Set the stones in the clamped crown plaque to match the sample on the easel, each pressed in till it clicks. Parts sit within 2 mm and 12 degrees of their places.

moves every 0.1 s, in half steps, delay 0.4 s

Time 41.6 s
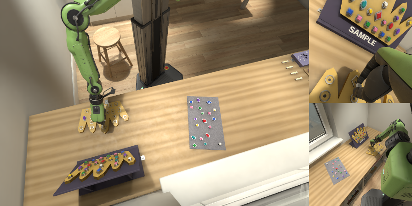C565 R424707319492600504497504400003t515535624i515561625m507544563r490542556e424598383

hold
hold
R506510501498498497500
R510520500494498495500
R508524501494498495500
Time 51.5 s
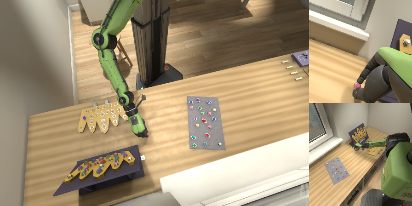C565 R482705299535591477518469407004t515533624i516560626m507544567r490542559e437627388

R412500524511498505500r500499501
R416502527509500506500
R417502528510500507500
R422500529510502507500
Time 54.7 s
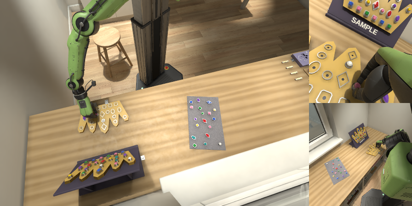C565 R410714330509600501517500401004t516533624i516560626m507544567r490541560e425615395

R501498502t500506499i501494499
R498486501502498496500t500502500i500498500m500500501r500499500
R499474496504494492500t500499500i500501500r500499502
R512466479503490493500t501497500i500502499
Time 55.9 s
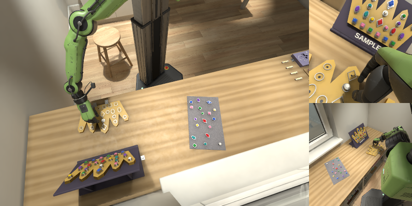C565 R421706317512599497531493405011t515528624i515566625m507543571r490540564e426610388

R584498466484490502500
R589498470484492502500
R596498472484492505500
R602502478484492505500
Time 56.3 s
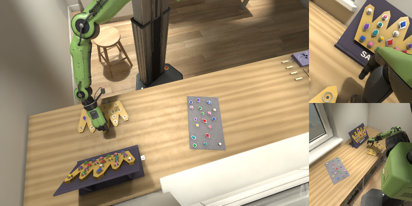C565 R437705307511598487539483409023t515520624i515573626m506543573r490540566e428613386

R608504481482494503500
R610504485484496505500
R611504489486498505500
R611506493486498505500
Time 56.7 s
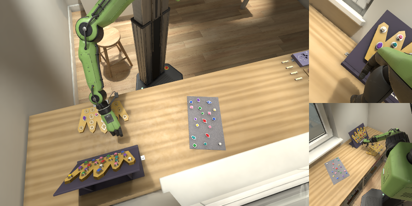C565 R459705300510596475546473415023t515520624i515573626m506544574r490540566e432618386

R611506493489500505500
R611504493492502506500
R610502492495502506500
R610500492496502508500
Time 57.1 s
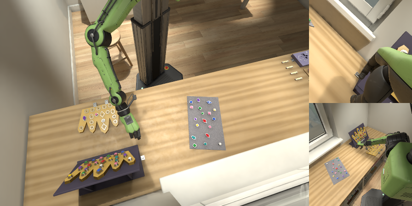C565 R482706297507593465549466420023t515520624i515573626m506544574r490540566e439630388

R610500492500502507500
R611500493502500506500
R612502495505500506500
R612502498507498507500
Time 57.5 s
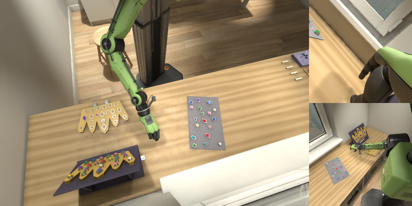C565 R505707295502592461549465420023t515520624i515573626m506544574r490540566e454643389

R612502501512498506500
R611502503515496507500
R611500506515494507500
R610500509517494507500
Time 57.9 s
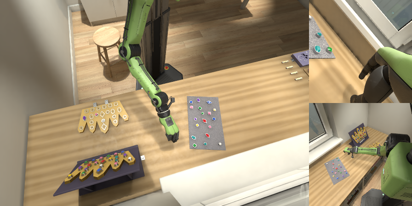C565 R526707294498593463551469419023t515520624i515573626m506544574r490540566e475651388

R607502511520494508500
R599502514520494508500
R587504514519492506500
R567504514516494505500
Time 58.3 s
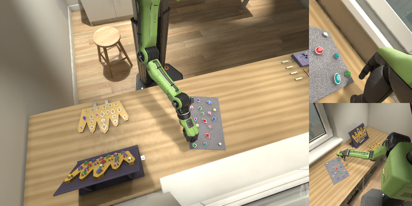C565 R549708295494596473555480419023t515520624i515573626m506544574r490540566e497651384

R545504512514496505500
R523502508
hold
R500502503500500500500
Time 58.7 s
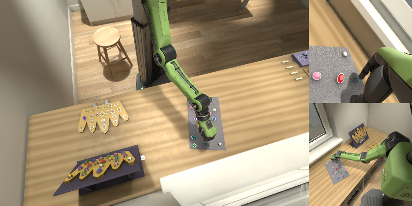C565 R569709298490599486559495420023t515520624i515573626m506544574r490540566e516645379

R500500500
hold
hold
hold
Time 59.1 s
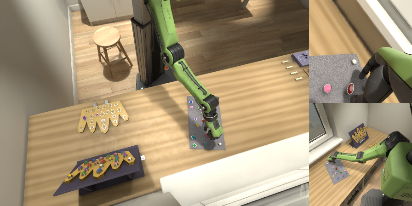C565 R573709299488599491560500420023t515520624i515573626m506544574r490540566e519643378

R501514502500498500500
R502528503500496500500
R504532502
R503526500500498500500i500499500
R500520500t500504500i500495499r500500499
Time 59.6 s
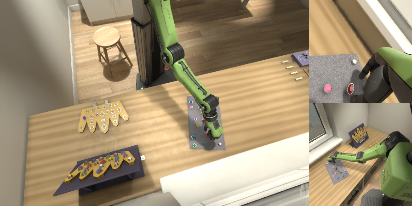C565 R573709299488599491561500420023t515520624i515573626m506544574r490540566e519642378

R500512500t500502501i500498500r500500501
R500506500t500504500i500496500r500501500
Rt500499500i500501500r500500501
hold
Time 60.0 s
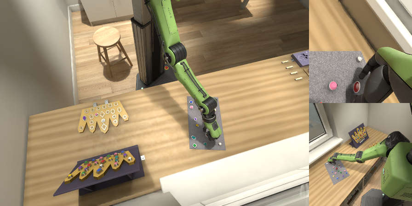C565 R573716300488599491562500422022t515521624i515572625m506544574r490540566e522640376

Rt500503500i500496500
Rt500504500i500496500
Ri500496500
R499500498t500504500i500495500
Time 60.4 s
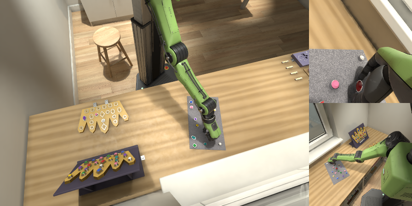C565 R573717299488599491562500422020t515523624i515571625m506544574r490540566e523640376

Rt500504500
Ri500495500
Ri500496499r500500499
Rt501507498i501492498m500500498r500500497
Rt501510497i502490497m500500497
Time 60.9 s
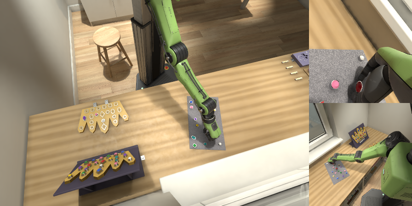C565 R573717299488599490562500422013t515527624i515567626m506544574r490540567e523639376

R500500500t500505499i500496499m500500497r500500497
R500492500t500503499m500500497r500500497
R500480500i500497499m500500497
R489466495494500499500m500500497r500501498
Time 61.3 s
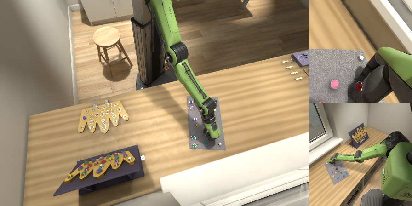C565 R573717299488599490562500422011t515528624i516565625m506544572r490540564e523639376

R475460489488502497500
R446466487481502494500
R423476489478504494500
R408488492478504494500t500504499i500495499
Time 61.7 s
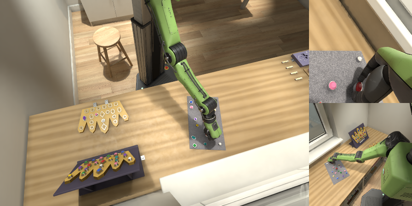C565 R573713299488599489562499422012t515528624i515565625m506544568r490540561e520642377

R404494493479504495500t501506499i501494499m500500499r500501499
R403500496483502497500m500500498r500501498
R404500498484502499500t500508498i501493498m500500497r500501497
R406500499486502498500t500506498i501494498
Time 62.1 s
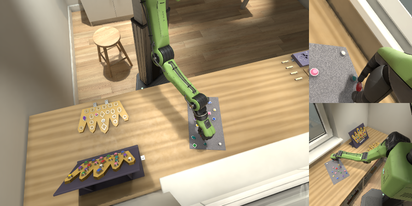C565 R558707296492596475560484421012t515528624i515565625m506544568r490541560e503650383

R405500502488502497500t500503499i500497499r500500499
R404500500490500497500m500500501r500500501
R403500499492500499500m500500502r500499502
R404500500m500500503
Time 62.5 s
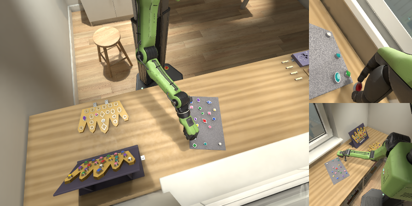C565 R538707295493593464558474423011t515528624i516565625m506544565r490542558e483652388

R406500504497500500500
R407502505
R406502504
R404502503503500500500
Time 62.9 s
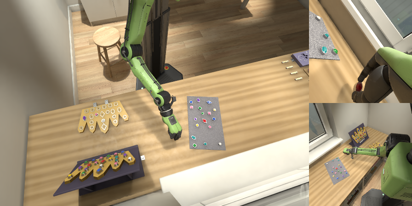C565 R518707295495591458557469424012t515528624i515565625m506544566r490542559e464648390

R402500502
R402498504506502501500
R403498506508502501500
R406496506508502501500
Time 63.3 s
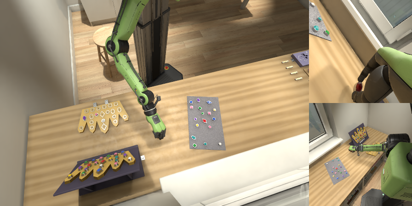C565 R498707296495591458558469424012t515528624i515565625m507544567r490541559e449639390

R406496504508504501500
R407494505510504500500
R407494508512504499500
R407494511513506501500
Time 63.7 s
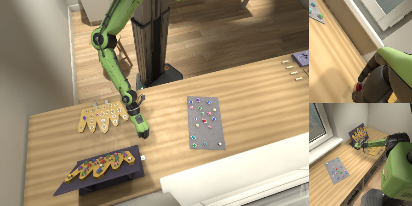C565 R474706298494593464557473422012t515528624i515565625m507544567r490541559e438628388

R407496515513506501500
R408500520513506501500
R412502524513508501500
R416502527512508499500
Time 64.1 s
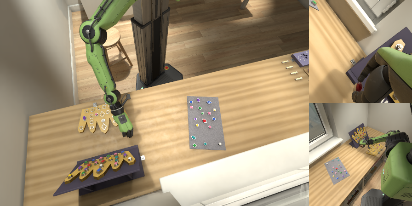C565 R457706299493595471554479419012t515528624i515565625m507544567r490541559e431617385

R421502530512508499500
R425500532512508499500
R429500534512508499500
R433502536510510500500
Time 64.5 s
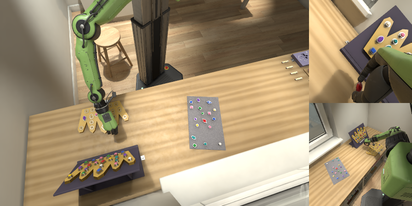C565 R436706305493598482549488414012t515528624i515565625m507544567r490541559e428611385

R435502537510510500500
R438500540512510499500
R441500541512510499500
R445502540512510499500
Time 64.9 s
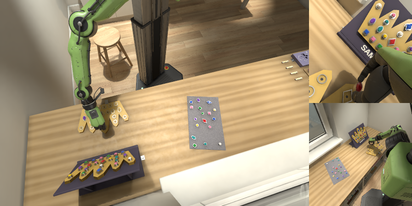C565 R423706312493599489545494411012t515528624i515565625m507544567r490541559e426608386

R452504540509510499500
R463504534507508500500
R473504527504506499500
R486502515
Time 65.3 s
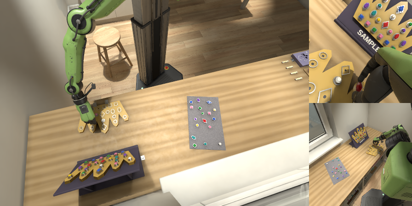C565 R410707321493600498538500407012t515528624i515565625m507544567r490541559e424607389

R496500505502502499500
hold
hold
R504512502498500504500
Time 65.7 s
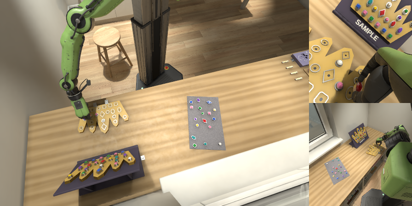C565 R404707326494600501534503406012t515528624i515565625m507544567r490541559e423608391

R505522504495500506500
R504524502495500506500
R503520500495502506500
R502516499496502505500
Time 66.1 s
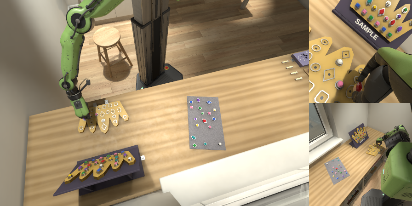C565 R404709327492600501533503406012t515528624i515565625m507544567r490541559e423608391

R502512499497502502500
R500510500497500502500
R500508500
R500506500498500501500r500500501
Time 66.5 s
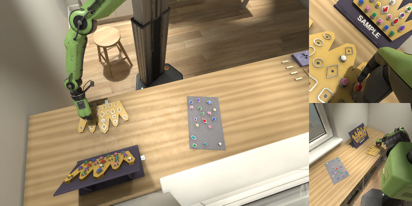C565 R405713327489599497532501405012t515528624i515565625m507544567r490541559e424612393

R500506500
hold
Rt501505499i501496499
R500504500501500502500t501507499i501495499m500500499r500500499
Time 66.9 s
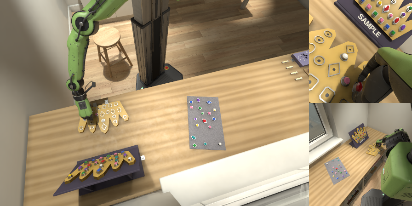C565 R405714327487599496532500405012t515527624i515565625m507544567r490541559e425614394

Rt501508499i501494499m500501498r500501498
Rt501509498i501493498m500500497r500501497
R500500500502500499500t500507499i500494499r500500499
R500488500504498495500t500502500i500498500m500500501r500499501
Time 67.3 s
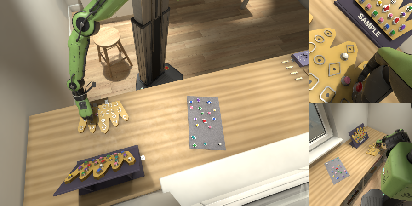C565 R404715327487599495531500405012t515527624i516564625m507544567r490541560e425615394

R502474496507496493500t500499500i500501500m500500502
R514464478505494496500t500497500i500502500
R530466459500492500500t500495500i500506500m500500502r500500502
R548474448495490504500m500500502r500499504
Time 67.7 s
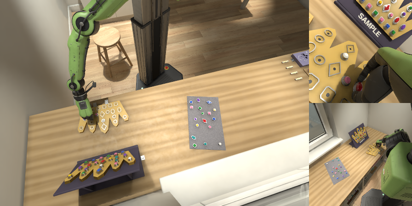C565 R405714327488599496532500405011t515528624i515565625m507544565r490542558e425613394

R561484444494490505500t500500501i500501500m500500502r500499505
R568490448491490504500t500501500m500500506r500499504
R575494453488492501500r500500503
R580496457487494502500i499500500m500500502
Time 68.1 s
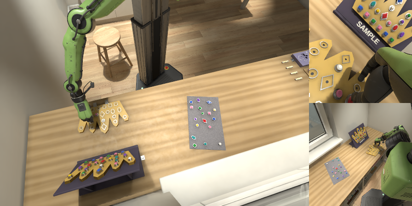C565 R412707318488599496538500407017t515524624i516569625m507544568r490541562e424607388

R586498462487494502500m500500502
R593498465486494501500
R600498467486494501500
R606498473486496501500
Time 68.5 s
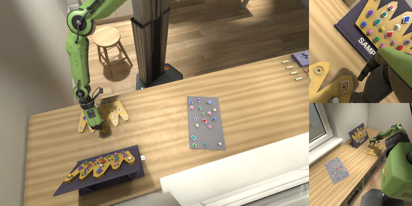C565 R426706309487598488543495410016t515525624i515568625m507544573r490540565e426607385

R609500480486496501500
R611502489487496502500
R611504496488496501500
R609504507492496499500
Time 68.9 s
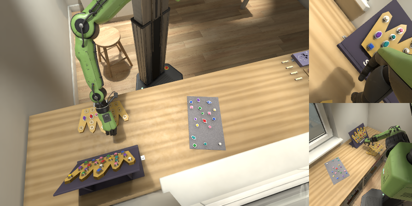C565 R449706301487596477546485413016t515525624i515568625m507543574r490540566e429612384

R608504516494496499500
R608504523497496500500
R610504526498496501500
R608504530500496500500
